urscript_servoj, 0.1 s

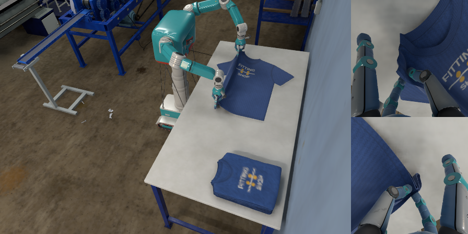R joints 96 74 -113 75 -65 67 13, 517 -485 96, 0 0 -100, -100 3 0, 3, tips 0 -3 123, 76 0 122, 0 13 122, -75 0 122. L joints 105 37 -108 78 -65 66 51, 532 139 94, -1 1 -100, 100 -2 -1, 1, tips 0 3 123, 84 0 118, 0 -12 123, -76 0 121. Torso joints 398. Base. Camera 862 -1801 1425, -32 60 -74, 92 37 -11
servoj([1.6780, 1.2981, -1.9719, 1.3138, -1.1341, 1.1701, 0.2230]) # right
rq_move(250) # right
set_thumb([0.000, -0.003, 0.123]) # right
set_index([0.076, 0.000, 0.122]) # right
set_middle([0.000, 0.013, 0.122]) # right
set_ring([-0.075, 0.000, 0.122]) # right
servoj([1.8322, 0.6534, -1.8869, 1.3640, -1.1288, 1.1516, 0.8849]) # left
rq_move(253) # left
set_thumb([0.000, 0.003, 0.123]) # left
set_index([0.084, 0.000, 0.118]) # left
set_middle([0.000, -0.012, 0.123]) # left
set_ring([-0.076, 0.000, 0.121]) # left
set_torso([0.398])
set_base([0.000, 0.000, 0.0000])

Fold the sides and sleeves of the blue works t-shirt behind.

servoj([1.6891, 1.2974, -1.9668, 1.3038, -1.1310, 1.1886, 0.2187]) # right
rq_move(255) # right
set_thumb([0.000, 0.012, 0.113]) # right
set_middle([0.000, -0.009, 0.109]) # right
set_ring([-0.076, 0.000, 0.122]) # right
servoj([1.8425, 0.6582, -1.8812, 1.3617, -1.1216, 1.1657, 0.8800]) # left
rq_move(255) # left
set_thumb([0.000, -0.014, 0.112]) # left
set_index([0.086, 0.000, 0.117]) # left
set_middle([0.000, 0.012, 0.108]) # left
set_ring([-0.076, 0.000, 0.122]) # left
